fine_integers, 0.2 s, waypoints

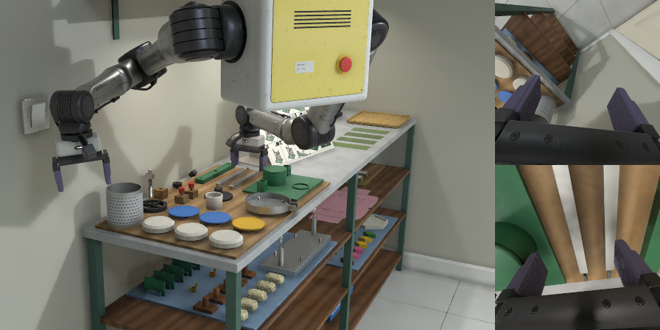R 579 -264 65, 0 0 -100, 86 50 0, 94. L 199 439 223, -2 -9 -100, 28 95 -9, 94. Base. Camera -1156 894 668, 80 -53 -28, -55 -84 2
57946,-26385,6496,15657,27198,-17,9400,19877,43894,22339,-4484,-31031,1447,9400,0,0,0

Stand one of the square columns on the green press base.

57946,-26385,6496,15657,27198,-17,5400,19881,43896,22342,-4484,-31032,1447,9400,1,1,5
